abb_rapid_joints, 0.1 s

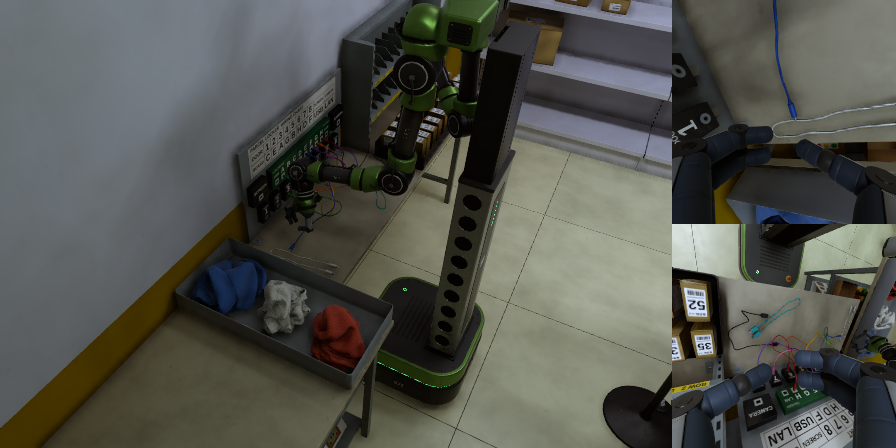R joints 39 -17 143 -1 -108 -138, 299 -322 367, 10 46 -88, -24 87 43, 22, tips 0 -20 130, 12 18 131, -12 19 130. L joints 7 -1 85 -19 -102 -24, 451 308 114, 31 8 -95, -90 34 -26, 22, tips 0 20 129, 12 -19 130, -12 -19 130. Torso joints 811. Base. Camera -401 1574 1490, 36 -65 -67, -88 -48 1
T_ROB_R: MoveAbsJ [38.9,-16.8,142.7,-0.7,-107.7,-137.7], vmax, fine, tool0;
T_ROB_R: g_MoveTo 21.7;
T_ROB_R: Set_thumb [0.0,-20.0,129.5];
T_ROB_R: Set_index [11.5,18.4,130.6];
T_ROB_R: Set_middle [-11.5,19.1,130.4];
T_ROB_L: MoveAbsJ [7.2,-0.9,85.0,-19.0,-102.3,-23.9], vmax, fine, tool0;
T_ROB_L: g_MoveTo 21.8;
T_ROB_L: Set_thumb [0.0,20.1,129.4];
T_ROB_L: Set_index [11.5,-18.6,130.4];
T_ROB_L: Set_middle [-11.5,-19.0,130.5];
Set_torso [811.4];
Set_base [0.0,0.0,0.0];

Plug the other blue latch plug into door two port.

T_ROB_R: MoveAbsJ [38.8,-16.7,142.7,-0.8,-107.7,-137.6], vmax, fine, tool0;
T_ROB_R: g_MoveTo 21.5;
T_ROB_R: Set_thumb [0.0,-20.2,129.6];
T_ROB_R: Set_index [11.5,18.7,130.7];
T_ROB_R: Set_middle [-11.5,19.2,130.5];
T_ROB_L: MoveAbsJ [12.0,3.8,76.5,-14.9,-110.3,-9.2], vmax, fine, tool0;
T_ROB_L: g_MoveTo 22.2;
T_ROB_L: Set_thumb [0.0,20.8,129.5];
T_ROB_L: Set_index [11.5,-18.0,130.5];
T_ROB_L: Set_middle [-11.5,-19.1,130.4];
